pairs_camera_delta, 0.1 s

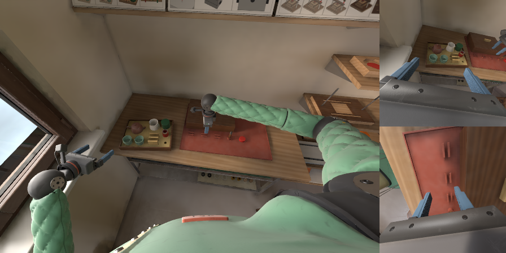R 100 5 929, 0 61 79, 2 -79 61, 56. L -395 103 657, 19 -36 91, 98 18 -13, 110. Base. Head -13 52. Camera 870, 0 -61 -79

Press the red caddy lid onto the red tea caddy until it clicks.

R: position x=+50 y=+1 z=+0 rotation rx=-0.1 ry=+0.1 rz=-0.1 | L: position x=+0 y=+0 z=+0 rotation rx=+0.0 ry=+0.0 rz=-0.1 | base forward=+0 left=+0 turn_left=+0.0 | head pan=+0.1 tilt=+0.0
